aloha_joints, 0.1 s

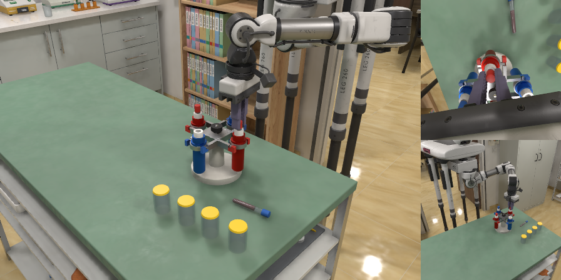R joints -68 104 82 114 74 91 43, 672 70 173, 0 0 -100, 100 0 0, 15. Torso joints 687. Base. Camera 1400 506 608, -71 -50 -50, -58 81 0
[-1.191, 1.819, 1.438, 1.992, 1.292, 1.587, 0.750, 0.14, 0.687, 0.000, 0.000, 0.000]

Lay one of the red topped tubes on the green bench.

[-1.187, 1.862, 1.376, 1.950, 1.231, 1.635, 0.766, 0.12, 0.687, 0.000, 0.000, 0.000]
